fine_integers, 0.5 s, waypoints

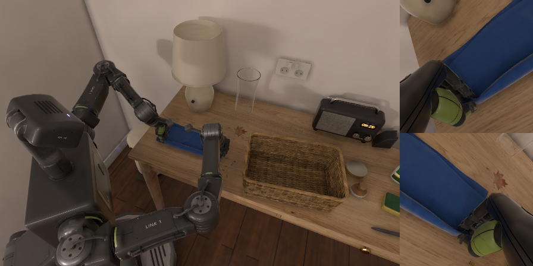R 532 75 33, -14 -14 -98, 69 70 -20, 0, tips 14 35 123, 21 49 125, 3 47 125, -12 47 122, -28 49 109. L 356 252 32, -15 -13 -98, -72 -66 20, 0, tips 16 -32 123, 21 -47 125, 4 -46 124, -12 -47 122, -27 -49 109. Camera 263 -506 863, 23 64 -73, 93 -36 -3
53206,7510,3316,-11613,-28261,2836,0,1437,3523,12345,2142,4929,12535,264,4688,12521,-1247,4738,12200,-2804,4942,10919,35598,25154,3222,27044,-11891,-1252,0,1580,-3249,12316,2103,-4714,12458,441,-4562,12438,-1236,-4725,12189,-2716,-4900,10934

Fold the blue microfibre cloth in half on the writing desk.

53234,7515,3324,-11616,-28265,2837,3809,1546,1756,12426,2056,7406,12507,375,7245,12530,-1397,7113,12238,-2861,7395,10933,35605,25175,3228,27045,-11891,-1253,3788,1493,-1793,12403,2056,-7268,12505,394,-7526,12471,-1253,-7484,12165,-2736,-7604,10956
